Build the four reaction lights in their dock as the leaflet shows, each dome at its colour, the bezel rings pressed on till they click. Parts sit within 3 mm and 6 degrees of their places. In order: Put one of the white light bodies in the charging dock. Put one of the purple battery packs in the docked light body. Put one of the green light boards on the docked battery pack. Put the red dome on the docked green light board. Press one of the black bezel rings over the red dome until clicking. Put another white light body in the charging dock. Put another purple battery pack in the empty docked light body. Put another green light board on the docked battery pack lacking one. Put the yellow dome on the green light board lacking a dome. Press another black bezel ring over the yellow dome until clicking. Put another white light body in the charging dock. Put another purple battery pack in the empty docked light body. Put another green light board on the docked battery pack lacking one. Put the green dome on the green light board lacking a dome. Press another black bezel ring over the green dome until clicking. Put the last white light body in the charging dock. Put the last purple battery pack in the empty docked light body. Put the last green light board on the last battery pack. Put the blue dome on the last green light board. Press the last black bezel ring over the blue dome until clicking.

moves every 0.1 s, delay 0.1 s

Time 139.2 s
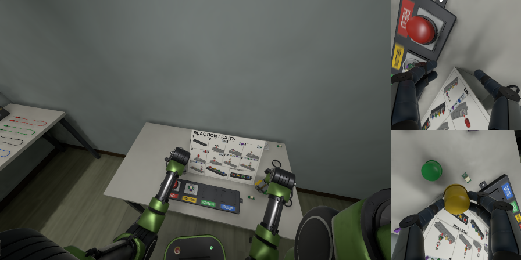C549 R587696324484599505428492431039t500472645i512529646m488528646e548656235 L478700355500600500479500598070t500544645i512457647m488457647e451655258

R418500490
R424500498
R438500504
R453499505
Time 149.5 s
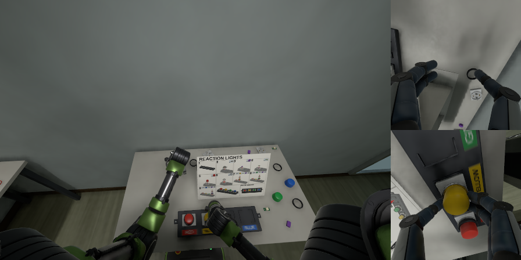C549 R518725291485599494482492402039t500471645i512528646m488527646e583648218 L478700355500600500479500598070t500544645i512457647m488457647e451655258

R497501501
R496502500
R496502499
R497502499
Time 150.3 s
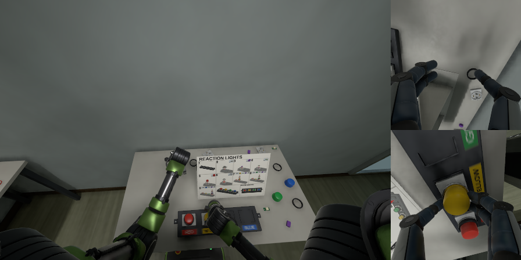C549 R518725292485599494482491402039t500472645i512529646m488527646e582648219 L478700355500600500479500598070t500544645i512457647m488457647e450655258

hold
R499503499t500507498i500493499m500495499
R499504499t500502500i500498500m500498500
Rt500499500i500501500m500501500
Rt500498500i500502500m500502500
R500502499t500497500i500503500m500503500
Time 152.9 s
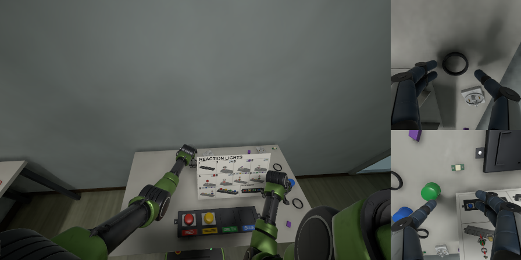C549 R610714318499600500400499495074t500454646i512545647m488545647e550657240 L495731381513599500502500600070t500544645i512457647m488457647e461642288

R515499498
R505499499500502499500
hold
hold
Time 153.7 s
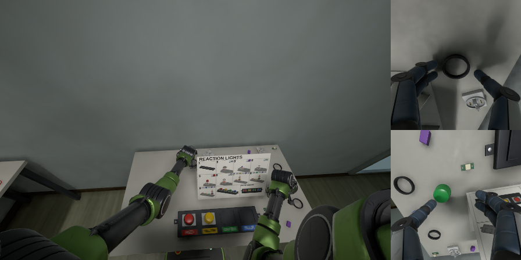C549 R616714318500600500400500502074t500454646i512545647m488545647e552657245 L495734381513599500502500600066t500542645i512459647m488459647e461641289

Lt500497500i500502500m500502500
Lt500491499i500508499m500507499
Lt500483495i500514497m500513497
R501499500500501500500 L499500499t500478493i500518496m500517496
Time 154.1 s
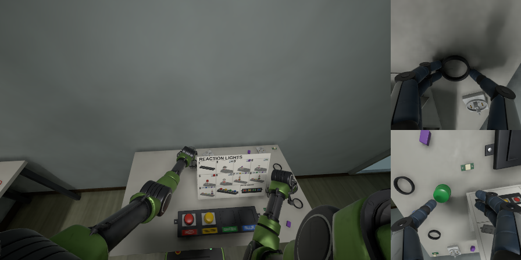C549 R616714318500600500400500502074t500454646i512545647m488545647e552657245 L496735381513599499502500600051t500534645i512465647m488467647e462640291

R512499506500506500500 L499493499t500480494
R526500512500513500500 L498485498t500480495i500520496m500518496
R544500521500521500500 L497479497
R557500526500528500500 L495477496i500516497m500511498
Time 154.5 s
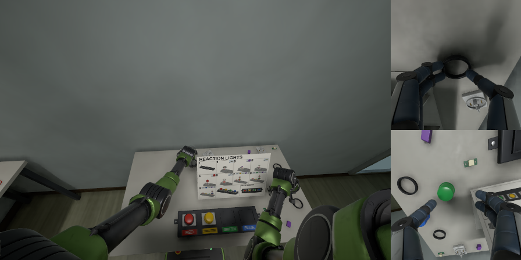C549 R621715320500600500401500510074t500454646i512545647m488545647e555657248 L495733380513599500502500600039t500528644i512469646m488474645e462641290

R563498529500531500500 L494474495t500488498i500512498m500507499
R561497528500530500500 L490472493500499500500t500491499i500509499m500504500
R551496523500525499500 L482467489500498500500t500494499i500507499m500502500
R539496516500519499500 L472463484500496500500t500496499i500505499m500501500
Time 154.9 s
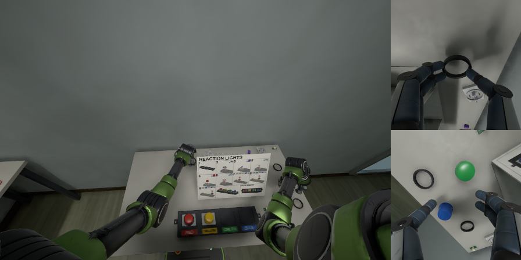C549 R640715329499600500409499542074t500454646i512545647m488545647e569654266 L493725379513599500501500600039t500528645i512470646m488474646e459645283

R523497509500512499500 L458462473500493500500t500498499i500504499m500499500
R511497503 L449465461500491500500t500499500i500503499m500498500
L455473449500488500500t500500501i500502500m500497501
L468482444500486500500
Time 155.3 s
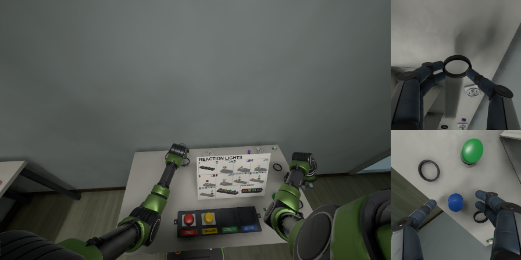C549 R648714333500600500416500554074t500454646i512545647m488545647e578649275 L480713370513599502493499600040t500529645i512470646m488473646e452651270

L488491450499487500500t500499500i500502500
L502496461499490500500
L506499476499494500500
L504500488
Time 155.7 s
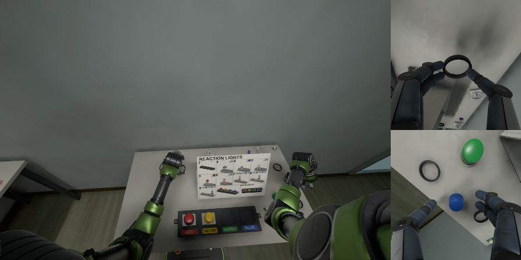C549 R649714333500600500416500554074t500454646i512545647m488545647e579649277 L477710356513599503480499598042t500530645i512470646m488472647e448656255

R499499500
Lt500499500
hold
hold
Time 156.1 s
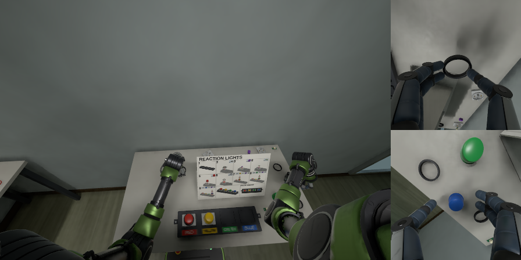C549 R648714333500600500416500554074t500454646i512545647m488545647e578649276 L477710354513599503479500598042t500530645i512470646m488472647e447656252

hold
hold
R499499499 L500499499
hold
L500499498
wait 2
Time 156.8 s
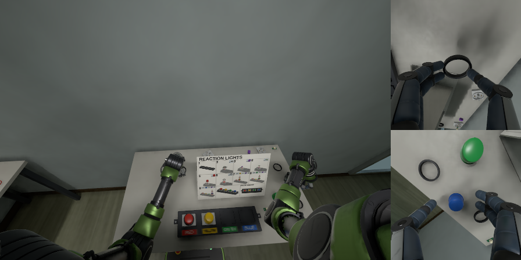C549 R648714333500600500416500554074t500454646i512545647m488545647e578649276 L478710354513599503479500598042t500530645i512470646m488472647e448656252

L499500499 B499498502
B496492510
B492484520
B487475531
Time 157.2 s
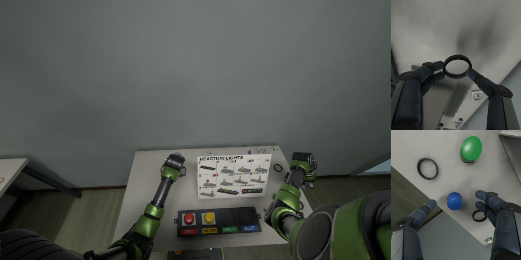C549 R649714333500600500416500554074t500454646i512545647m488545647e579649275 L478710353513599503479500598042t500530645i512470646m488472647e448656253

B483467541
B480459550
B478453557
B476448563
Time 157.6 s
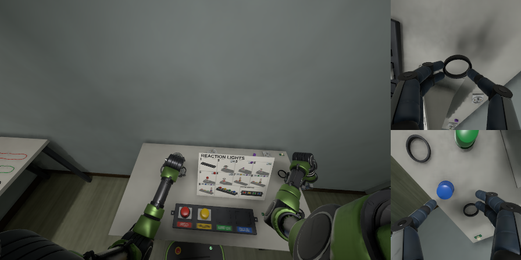C549 R649714333500600500416500554074t500454646i512545647m488545647e578649276 L478710353513599503479500598042t500530645i512470646m488472647e446656255

B475444569
B474440573
B472438575
B472438576
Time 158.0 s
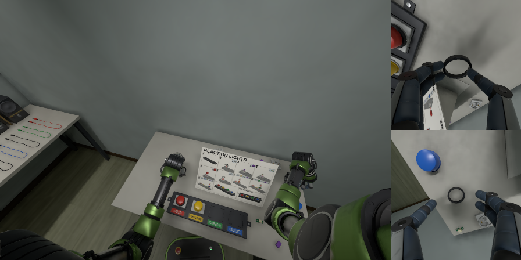C549 R649714333500600500416500554074t500454646i512545647m488545647e577649276 L478710354513599503479500598042t500530645i512470646m488472647e446656256

B473439575
B474441571
B475445567
B477450562
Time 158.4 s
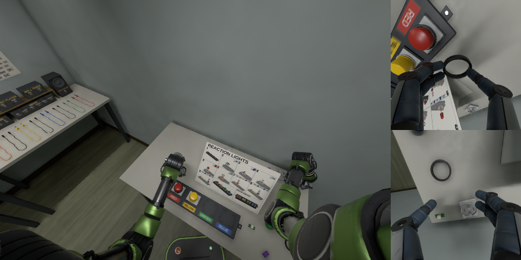C549 R648714334500600500416500554074t500454646i512545647m488545647e576649277 L477710354513599503479500598042t500530645i512470646m488472647e445656256

B479455555
B481462547
B485470538
B489478528
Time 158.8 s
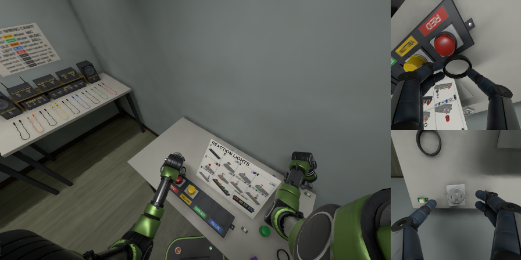C549 R648715334500600500416500554074t500454646i512545647m488545647e576649276 L477710354513599503479500598042t500530645i512470646m488472647e445656255

B493486518
hold
hold
hold
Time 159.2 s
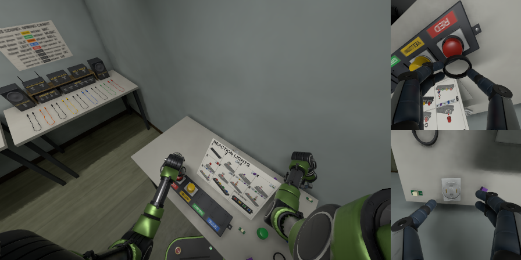C549 R647715334500600500416500554074t500454646i512545647m488545647e577649277 L477710354513599503479500598042t500530645i512470646m488472647e446656253

hold
hold
hold
hold
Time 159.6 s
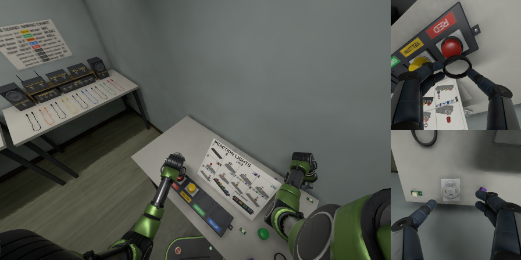C549 R649714333500600500416500554074t500454646i512545647m488545647e579649276 L478710354513599503479500598042t500530645i512470646m488472647e448656252

hold
hold
hold
hold
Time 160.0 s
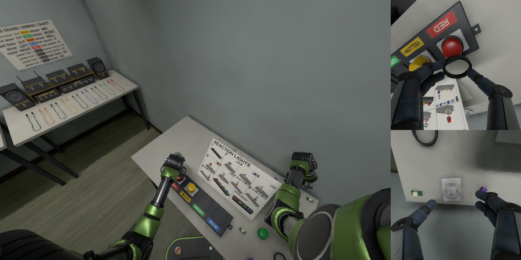C549 R648714333500600500416500554074t500454646i512545647m488545647e578649276 L477710354513599503479500598042t500530645i512470646m488472647e447656252

hold
hold
R504501498501502502500 L506499489
R508505498502504503500 L513500478501499500500
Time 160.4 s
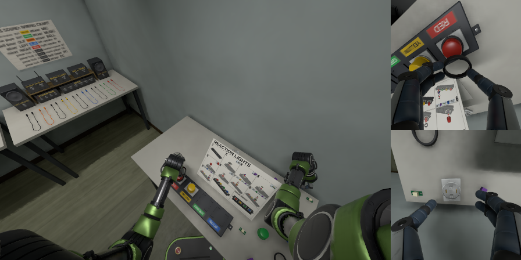C549 R648715333500600500416500554074t500454646i512545647m488545647e578649276 L478710354513599503479500598042t500530645i512470646m488472647e447656252

R511516497502506503500 L523501462503499502500
R511526496502506502500 L531503451504499503500
R507530496501504502500 L533506447504499503500
R503526498 L530509451503499502500
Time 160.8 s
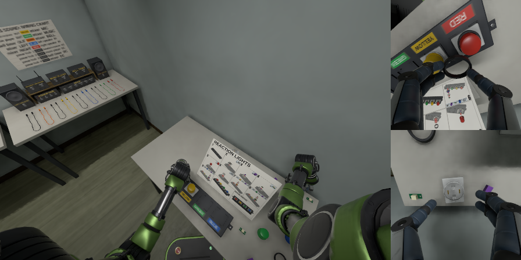C549 R651719332497600502419496558074t500454646i512545647m488545647e582647278 L484711344511599505478497597042t500530645i512470646m488472647e446657245

R500517499 L522514463
L514517476501499500500
L506514487
hold
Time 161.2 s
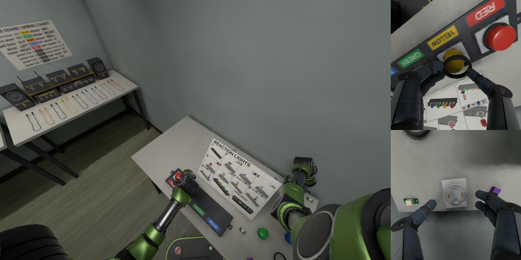C549 R652726333496600502420495559074t500454646i512545647m488545647e584645280 L493715331509599508477494597042t500530645i512470646m488472647e442657239

L500503497
hold
hold
hold
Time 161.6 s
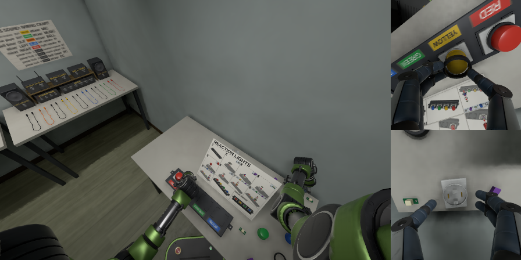C549 R652726333496600502420495559074t500454646i512545647m488545647e584645280 L493717330509599508476494597042t500530645i512470646m488472647e442657238

L499494510
L497490524500501499500
L495491545
L493497562501502500500
L491504574502502500500
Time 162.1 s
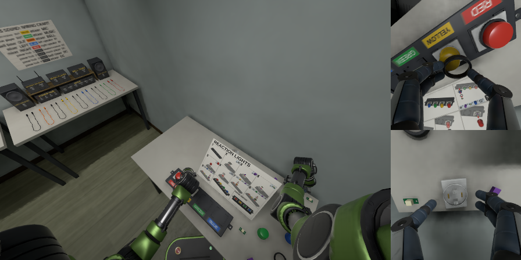C549 R652726333496600502420495559074t500454646i512545647m488545647e584645280 L493715335509599508477494597042t500530645i512470646m488472647e445657242

L489510578503502500500
L489518578
L490526573502502500500
L492538559
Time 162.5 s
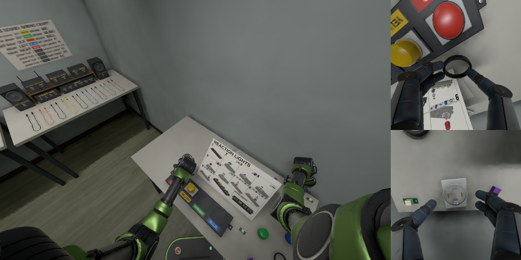C549 R652726332496600502420495559074t500454646i512545647m488545647e584645280 L490718361510599509479493598042t500530645i512470646m488472647e452655260

L495546543
L497544524
L499536509
L499523501
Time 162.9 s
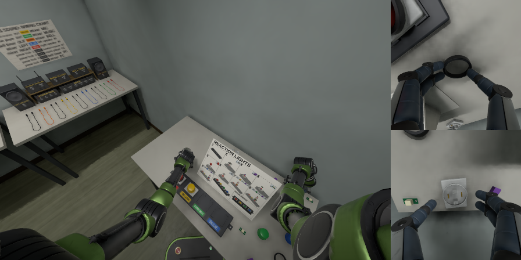C549 R652726332496600502420495559074t500454646i512545647m488545647e584646279 L488731377510599509481493598042t500530645i512470646m488472647e458647278

hold
L499510496t500501500
hold
Lt500499500i500503500m500502499
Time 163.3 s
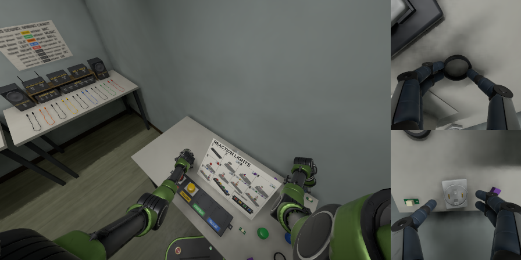C549 R652726333496600503420495559074t500454646i512545647m488545647e584646281 L488735380510599511481491598042t500529645i512470646m488470647e459646283

Lt500496500i500504500m500504499
L499510497t500498500i500503500m500502500
L499512497t500501500i500501500m500500501
L499513496t500502500i500499500m500498500
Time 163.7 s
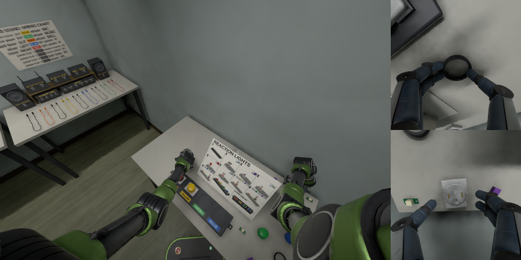C549 R652726333496600502420495559074t500454646i512545647m488545647e584645281 L488735380510599511481491598042t500529644i512469646m488470646e459646283

Lt500504501i500498501m500497500
Lt500506501i500496501m500496500
Lt500512502i500491502m500491500
L499505496t500518502i500485502m500486500
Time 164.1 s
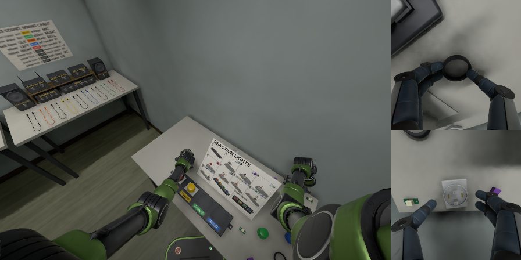C549 R652726333496600503420495559074t500454646i512545647m488545647e584645282 L489735380509599511481491598044t500529643i512469644m488468647e459645284

L499493495499501499500t500520503i500482503m500485500
L499483495498502501500t500513501i500480503m500486500
L499478495496505504500t500501500i500481502m500494500
L499478498494507506500t500496500i500495500m500502500
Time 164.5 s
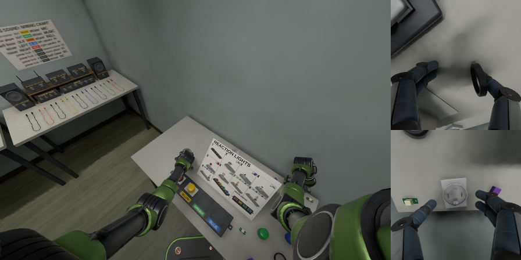C549 R652726332496600502420495559074t500454646i512545647m488545647e584645280 L488734378509599509482493598077t500549646i512455647m488454647e458646280

L499485499492508508500i500506500m500505500
L499495501493507507500t500497500i500508499
L499506502495507505500i500507500
L498511500i500503500
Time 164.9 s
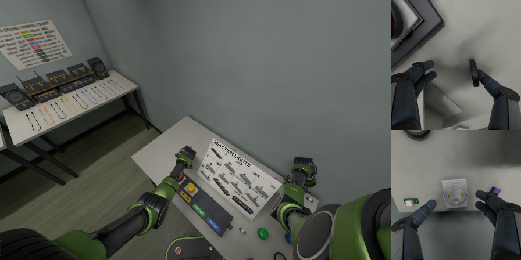C549 R652726332496600502420495559074t500454646i512545647m488545647e584646280 L488729379502600502490498599073t500545646i512454647m488456647e460645283

hold
hold
L499500499501501500500
hold
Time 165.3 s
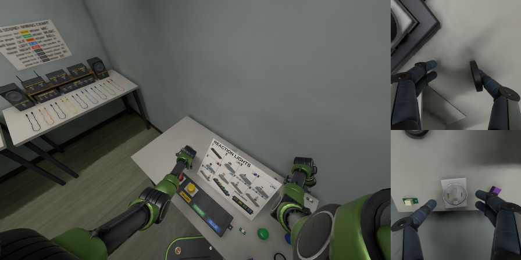C549 R652726332496600502420495559074t500454646i512545647m488545647e584646279 L488732378500600499494501600070t500544646i512457647m488457647e460643285

hold
hold
L501496496
L502493493
